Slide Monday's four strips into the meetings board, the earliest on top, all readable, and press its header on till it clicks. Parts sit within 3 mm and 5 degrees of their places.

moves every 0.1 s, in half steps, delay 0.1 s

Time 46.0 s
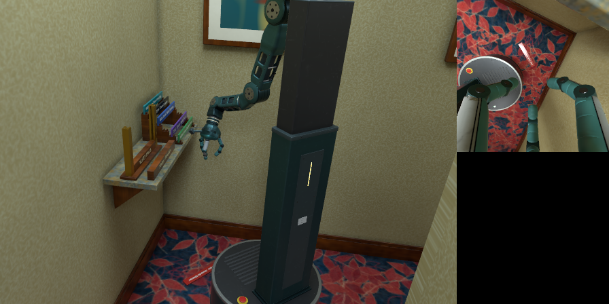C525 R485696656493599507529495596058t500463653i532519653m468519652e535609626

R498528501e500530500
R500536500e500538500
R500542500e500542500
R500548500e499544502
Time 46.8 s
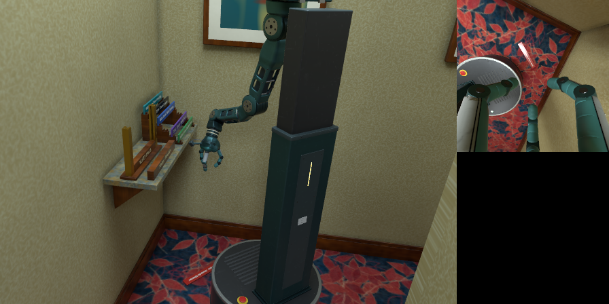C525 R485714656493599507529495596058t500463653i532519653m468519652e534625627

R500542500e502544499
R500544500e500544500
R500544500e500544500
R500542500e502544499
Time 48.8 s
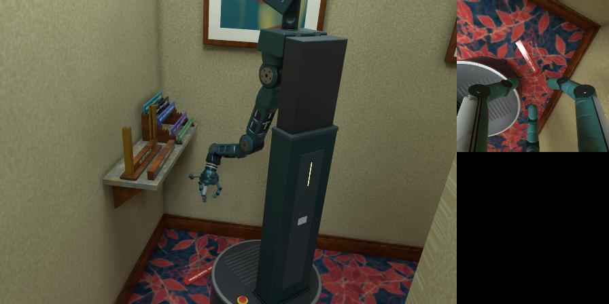C525 R485758656493599507529495596058t500463653i532519653m468519652e534670627

R500544500e500544500
R500544500e500544500
R500542500e500544500
R500542500e500544500
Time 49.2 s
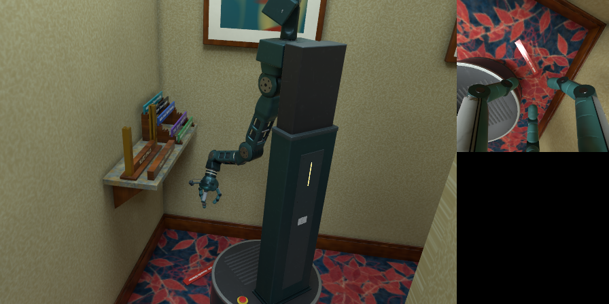C525 R485767656493599507529495596058t500463653i532519653m468519652e534679627

R500544500e500544500
R500544500e500544500
R500544500e500544500
R500542500e500544500
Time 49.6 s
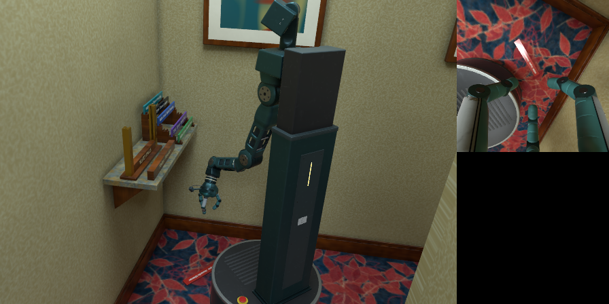C525 R485776656493599507529495596058t500463653i532519653m468519652e534688627

R500540500e501544498
R500532500e505546495
R500526500e505538495
R500518500e503524497
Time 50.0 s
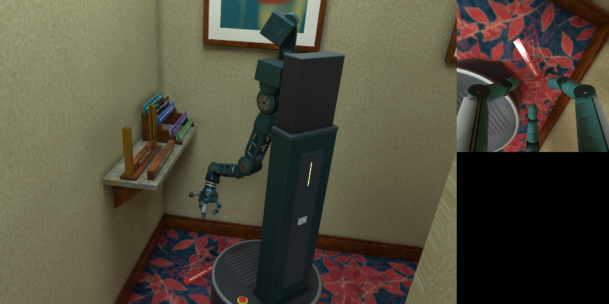C525 R485784656493599507529495596058t500463653i532519653m468519652e535697626

Re500510500
hold
hold
R500502500
R500506500
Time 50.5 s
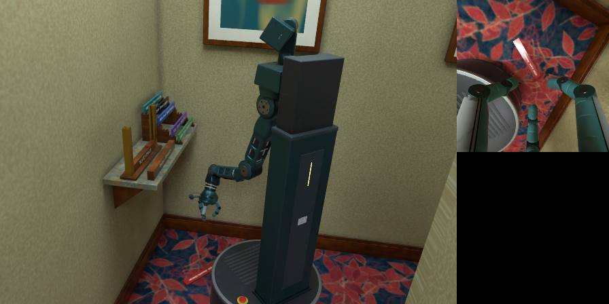C525 R485785656493600507529495596058t500463653i532519653m468519652e535698626

R500512500e500510500
R500520500e500522500
R500528500e501532498
R500536500e500538500
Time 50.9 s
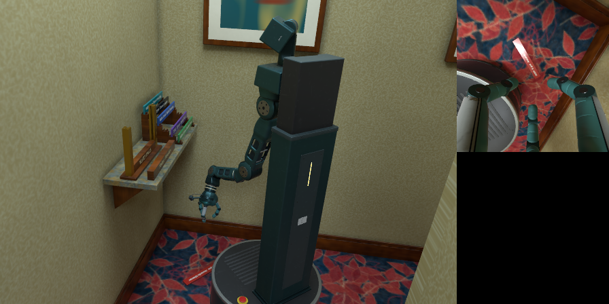C525 R485788656493599507529495596058t500463653i532519653m468519652e535701626

R500544500e500542500
R500550500e497544503
R500556500e495542505
R500552500e497542503
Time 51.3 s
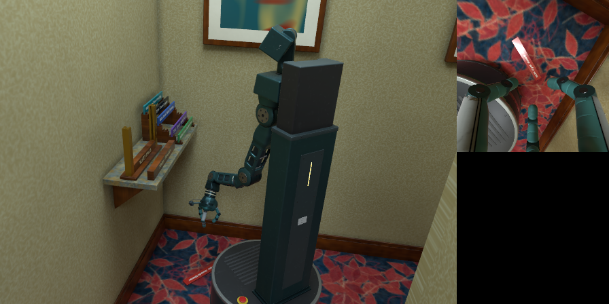C525 R485798656493599507529495596058t500463653i532519653m468519652e534710627

R500544500e500544500
R500544500e500544500
R502544499e500544500
R500544500e500544500
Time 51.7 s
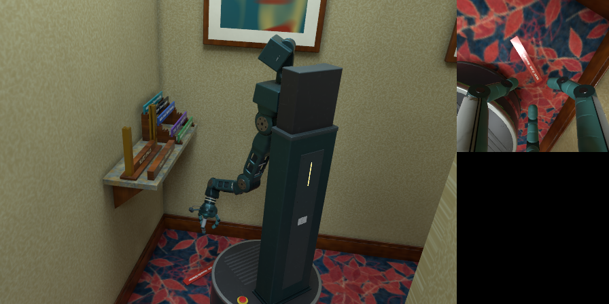C525 R485808656493599507529495596058t500463653i532519653m468519652e534719627

R500544500e500544500
R500544500e500544500
R500544500e500544500
R500544500e500544500
